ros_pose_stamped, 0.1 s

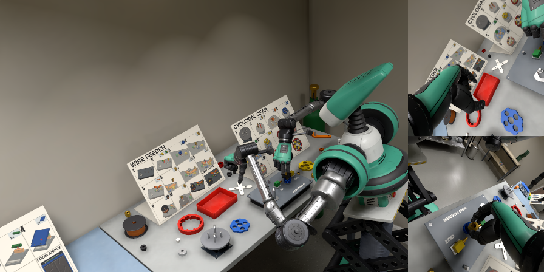R 355 57 92, 0 -1 -100, -26 97 -1, 17, tips 14 30 124, 24 62 125, 6 62 125, -10 40 58, -21 40 53. L 454 305 206, 17 5 -98, -76 64 -10, 33, tips 15 -14 124, 15 -79 126, 7 -44 74, -10 -41 66, -21 -39 59. Base. Camera -352 1464 1169, 56 -68 -48, -81 -58 -12
right_pose: {position: {x: 0.3546, y: 0.0570, z: 0.0919}, orientation: {x: 0.131, y: -0.991, z: 0.006, w: 0.001}}
right_gripper: {position: 0.0169}
right_thumb: {thumb_x: 0.0136, thumb_y: 0.0303, thumb_z: 0.1240}
right_index: {index_x: 0.0239, index_y: 0.0621, index_z: 0.1250}
right_middle: {middle_x: 0.0062, middle_y: 0.0622, middle_z: 0.1252}
right_ring: {ring_x: -0.0099, ring_y: 0.0399, ring_z: 0.0579}
right_little: {little_x: -0.0212, little_y: 0.0400, little_z: 0.0528}
left_pose: {position: {x: 0.4540, y: 0.3051, z: 0.2060}, orientation: {x: -0.425, y: 0.901, z: -0.015, w: 0.086}}
left_gripper: {position: 0.0328}
left_thumb: {thumb_x: 0.0147, thumb_y: -0.0137, thumb_z: 0.1241}
left_index: {index_x: 0.0147, index_y: -0.0794, index_z: 0.1258}
left_middle: {middle_x: 0.0066, middle_y: -0.0436, middle_z: 0.0738}
left_ring: {ring_x: -0.0098, ring_y: -0.0405, ring_z: 0.0657}
left_little: {little_x: -0.0210, little_y: -0.0387, little_z: 0.0593}
base: {forward: 0.0000, left: 0.0000, turn_left: 0.000}

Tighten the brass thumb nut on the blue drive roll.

right_pose: {position: {x: 0.3539, y: 0.0577, z: 0.0916}, orientation: {x: -0.078, y: -0.997, z: 0.002, w: 0.000}}
right_gripper: {position: 0.0024}
right_thumb: {thumb_x: 0.0156, thumb_y: 0.0363, thumb_z: 0.1230}
right_index: {index_x: 0.0229, index_y: 0.0601, index_z: 0.1250}
right_middle: {middle_x: 0.0062, middle_y: 0.0592, middle_z: 0.1242}
right_ring: {ring_x: -0.0104, ring_y: 0.0408, ring_z: 0.0574}
right_little: {little_x: -0.0209, little_y: 0.0406, little_z: 0.0520}
left_pose: {position: {x: 0.4542, y: 0.3051, z: 0.2058}, orientation: {x: -0.425, y: 0.901, z: -0.015, w: 0.086}}
left_gripper: {position: 0.0333}
left_thumb: {thumb_x: 0.0147, thumb_y: -0.0134, thumb_z: 0.1249}
left_index: {index_x: 0.0148, index_y: -0.0796, index_z: 0.1258}
left_middle: {middle_x: 0.0066, middle_y: -0.0442, middle_z: 0.0731}
left_ring: {ring_x: -0.0099, ring_y: -0.0406, ring_z: 0.0658}
left_little: {little_x: -0.0207, little_y: -0.0386, little_z: 0.0593}
base: {forward: 0.0000, left: -0.0001, turn_left: 0.000}
